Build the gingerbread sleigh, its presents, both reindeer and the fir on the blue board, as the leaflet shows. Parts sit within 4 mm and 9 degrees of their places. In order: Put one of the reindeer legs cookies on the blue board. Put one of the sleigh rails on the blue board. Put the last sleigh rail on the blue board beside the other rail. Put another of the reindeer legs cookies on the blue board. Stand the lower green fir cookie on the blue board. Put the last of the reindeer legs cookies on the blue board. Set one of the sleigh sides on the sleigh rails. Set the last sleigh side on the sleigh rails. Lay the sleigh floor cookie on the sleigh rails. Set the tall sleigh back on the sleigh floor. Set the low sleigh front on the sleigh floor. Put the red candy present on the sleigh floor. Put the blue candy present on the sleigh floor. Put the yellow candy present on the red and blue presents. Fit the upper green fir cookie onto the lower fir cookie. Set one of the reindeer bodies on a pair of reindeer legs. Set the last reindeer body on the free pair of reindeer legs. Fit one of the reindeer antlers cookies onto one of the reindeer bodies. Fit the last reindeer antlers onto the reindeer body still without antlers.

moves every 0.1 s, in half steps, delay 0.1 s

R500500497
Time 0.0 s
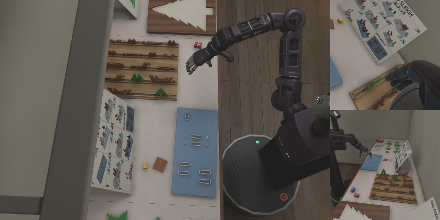C568 R535814425499600500406500467080t513490603i518589604m503589605r489590602l476588586e621762449

hold
Ri501500500r500491501l500498501
Rm501500500r500464495l502480506
Ri502500500m502500500r502446473l505455497
Rr502455456l506448474
Rl504465460
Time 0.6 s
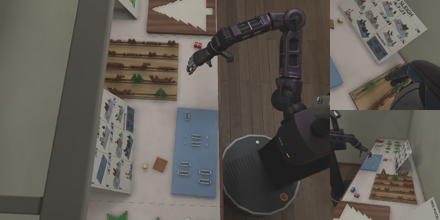C568 R535814425499600500406500467080t513490603i519589604m504589605r489555597l478567591e621762449

Rr501496480
Rl500499487
Rr500500498l501500498
R500494497r500501496l500501498
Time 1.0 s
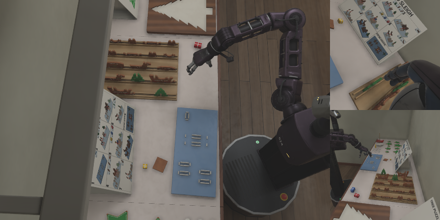C568 R535814425499600500406499467080t513489603i520589604m505589605r492533559l482532553e621762449

R500480497r500500498l501500498e500484500
R500462497r500500498e500468500
R500450497r500500499l500500499e500458500
R500452497e499460502
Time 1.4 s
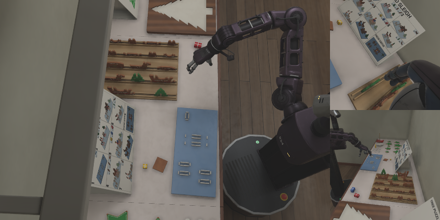C568 R535810425499600500406500467080t513489603i520589604m505589605r492533557l483532551e621759449

R498458499e499458502
R498470499e497460503
R500486497
hold
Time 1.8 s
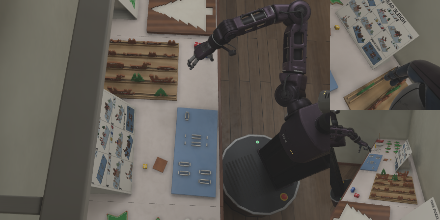C568 R535801425499600500406500467080t513489603i520589604m505589605r492534556l482533550e621750449

hold
hold
hold
hold
B501495503
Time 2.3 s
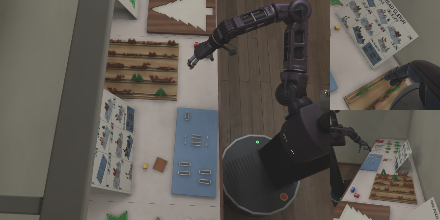C568 R535801425499600500406499467080t513489603i520589604m505589605r492534556l482533550e621749449

B501487507
B502478512
B503470516
B505462520
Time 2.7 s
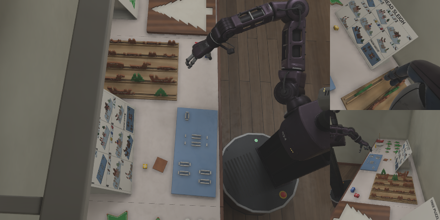C568 R532801427499600500406499465080t513489603i520589604m505589605r492534556l482533550e617750453

B506455524
B506450527
B507445529
B507442531
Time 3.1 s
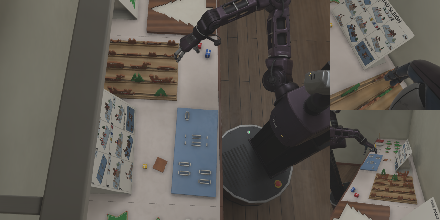C568 R518801436499600500409499459080t513489603i520589604m505589605r492534556l482533550e602750466

B508440532
B508440532
B508441531
B507443530
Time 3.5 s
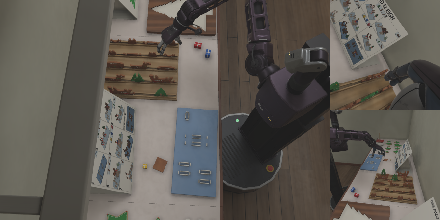C568 R500801446499600500413499451080t513489603i520589604m505589605r492534556l482533550e580750484

B507446529
B506451526
B505457523
B504465519
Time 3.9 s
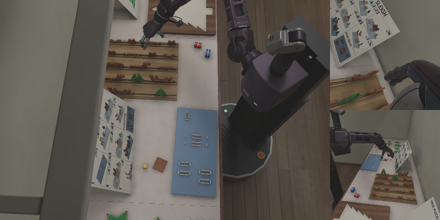C568 R481801453499600500417499444080t513489603i520589604m505589605r492534556l482533550e558749498

B503473515
B502482510
B501490505
hold
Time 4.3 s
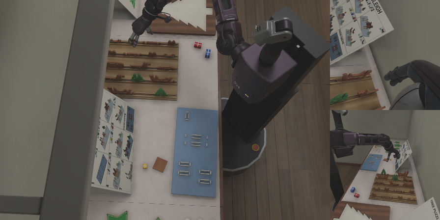C568 R471801457500600500420500440080t513489603i520589604m505589605r492534556l482533550e547749504

hold
hold
hold
hold
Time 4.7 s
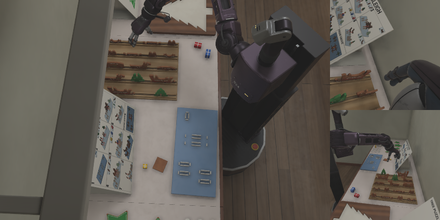C568 R471801457499600500420499440080t513489603i520589604m505589605r492534556l482533550e546749505

hold
hold
R500502500500498500500t500501500i500499500m500499500
R494516510503490503500t500512501i500485501m500488500
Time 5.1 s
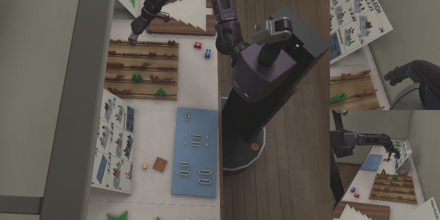C568 R471801457499600500420499440080t513489603i520589604m505589605r492534556l482533550e546749505

R486534525503482505500
R481550540503472508500t500515501i500487500m500488500
R479560548505466510500t500512500i500489500m500488500
R477564551506464511500t500513500i500488500m500488500
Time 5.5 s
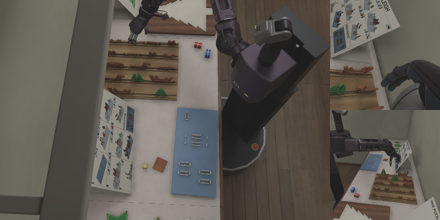C568 R468809463495600501430497429059t513503605i520573605m505577605r492534556l482533550e545756507

R477564551506464511500t500513500i500488500m500488500
R475564553506464511500t500512500i500488500m500488500
R474564554508464509500t500510500i500495500m500488500
R475566556509464511500t500503500i500495500m500495500
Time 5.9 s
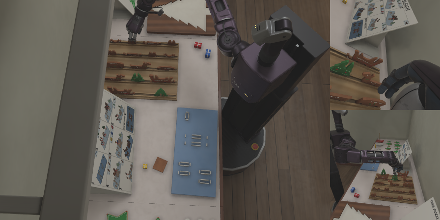C568 R462822475487599502451496413029t513518605i520559605m505562605r492534556l482533550e541768510

R477570557508464512500t500503500m500496500
R477574557506464511500t500501499m500498499
R478578555506464511500t501508498i500496499m500495498r500500498l500500499
R479582551506464511500t500503499i500498499m500498499r500500499
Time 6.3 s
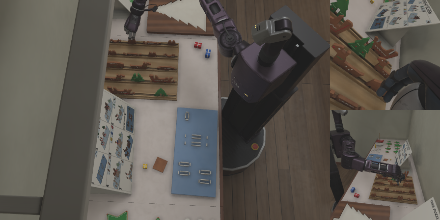C568 R457837487479598502475497403021t513522604i520556605m505556605r492534556l482533550e534777509

R482584548506466511500t501508498i500496499m500496499r500500498
R484572537506474508500t499496501i500502500m500502501r500500501l500500501
R490556523506484505500t500503500i500499500m500499500r500501500l501500500
R496532510t499496502i500503501m500502501r500500501l500500501
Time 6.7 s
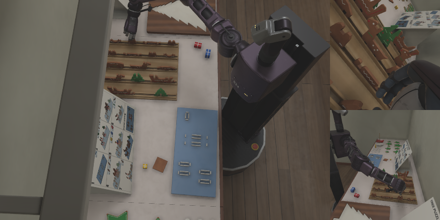C568 R453853496473596500496499400015t513526603i520553604m505553604r492534555l482533550e522784503

Ri500501501
R501498498502500501500
Rt500499500
R503502497m500501500
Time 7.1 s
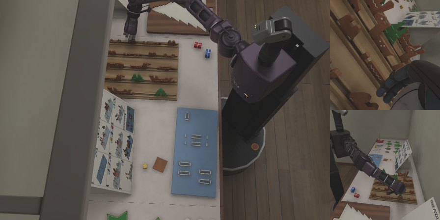C568 R453856497472596500498500400018t512524605i520555606m505554605r492534555l482533550e519785501

R505516494
R508528491
R507532492
R502528494
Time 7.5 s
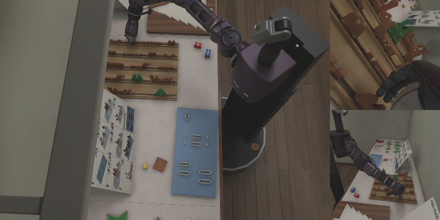C568 R454860497472596501498500400019t513524605i520555606m505555605r492534555l482533550e518785500

R498514496
hold
hold
hold
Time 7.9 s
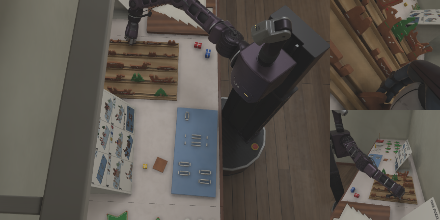C568 R453863497472596501498500400019t513524605i520555606m505555605r492534555l482533550e517788499

hold
hold
R504498495
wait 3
Rt500505500i500494500m500496500
hold
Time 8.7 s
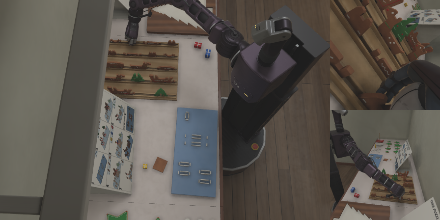C568 R453864496472596501498500400019t513524605i520555606m505555605r492534555l482533550e517788499

Rt500505500i500494500m500496500
Rt500504500m500495500
Rt500503499i500497499m500499500
Rt501509497i499495498m500496498r500500499l501500498
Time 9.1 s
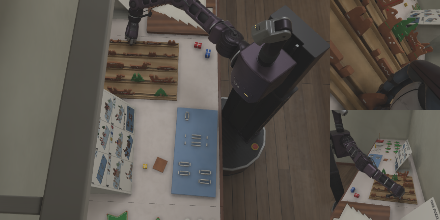C568 R453864496472596501498500400007t513529605i520549606m505550605r492534555l482533550e517788499

Rt502515494i498491497m500494497r500500497
Rt502516494i498490497m500493497
R503490497l501500498
R503476497i498490496r500500498l501500498
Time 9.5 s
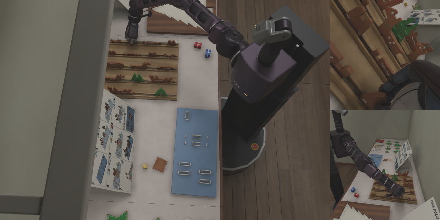C568 R453863496472596501498500400003t513532604i520547606m506548604r492534553l482533548e517788499

R504462498r500500498
R504450498t501513495i499492496m499495498r500500498l500500498
R503454497i499493497m499496498r500500498l500500498
Rt501512496r500500498
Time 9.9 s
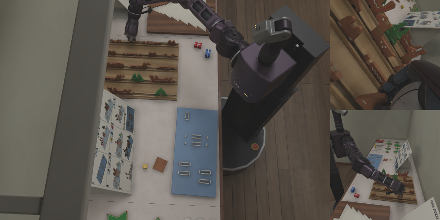C568 R454856497472596501497500400003t512532604i520547605m505548604r492533551l483533546e522788502

Rt502512496r500500498l500501498
R500498497t502513495r500501498
hold
R507492482
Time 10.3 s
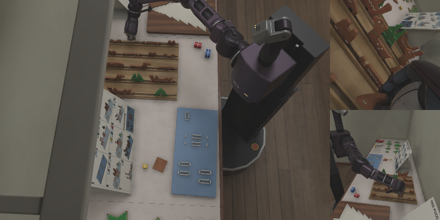C568 R453854496472596501497500400003t512532604i520547605m505548604r492534548l482534544e523788503

R517480456
R526468430500502500500
R532460409i499492497m500494497r499501499l500501499
R538462398497502500500
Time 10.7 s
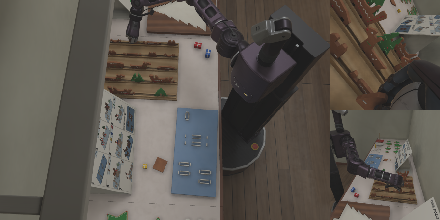C568 R457850487472596501497500400003t512532604i520547605m505549604r492534548l482534544e529787506

R544466392
R548470393498502499500
R547476395498502499500e516492506
R546480392
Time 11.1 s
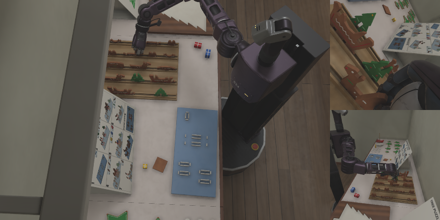C568 R466843465472596501495500400003t512532604i521547605m506548604r491535547l482535543e536784509

R543484389496502499500
R542490388
R542494388t502512496r500501500
R543496389498502499500
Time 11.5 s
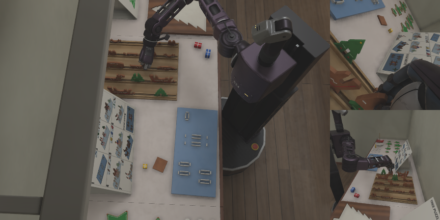C568 R475840443472596500494499400003t512532604i521547605m506548604r491535547l482535543e534782509

R546498389
R545498388497504500500
R542498388
R542500388t503511496i498494498m499495498
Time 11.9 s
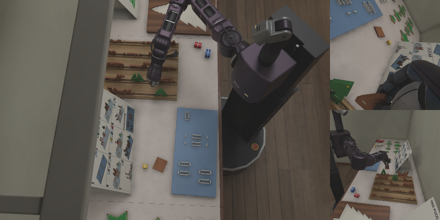C568 R484840421472596500492498400003t512531604i521547605m506548604r491536547l482535543e523781503

R542504388498502499500
R541506389
R542510391497504500500m500496498e416518405
R544512392e420516393
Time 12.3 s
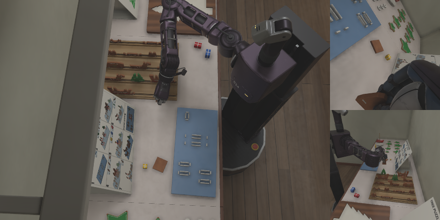C568 R492841398473596500491497400003t513531604i520547605m505548604r491536547l482535543e506785489

R542512391497502500500
R542516394498502499500t501510496
R544518395
R547520395497502500500
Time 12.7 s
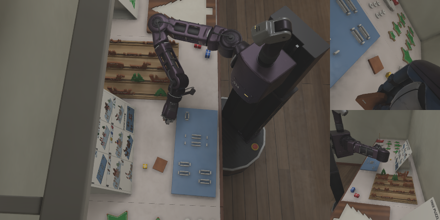C568 R500844376473596499489496401003t513531604i520547605m505548604r491536547l482535543e491790465

R544520395497502500500t502512496i498492497m499495498e484532369
R544522395t502513496e495528371
R545524393499502502500t502514495m500494497e506530375
R548528393i499491496e517536380
